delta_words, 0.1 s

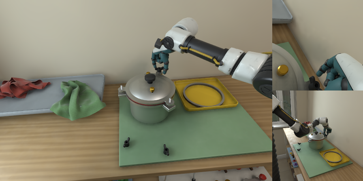R 92 386 645, 0 100 0, -55 0 83, 33, tips 15 13 124, 15 80 125, 6 43 74, -10 40 65, -21 39 58. Base. Camera 1321, -3 62 78, 100 5 0

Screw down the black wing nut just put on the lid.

R right 7 up 5 near 7 close 1t500500500i500501500m500500500r500500501l500500502 B500500500
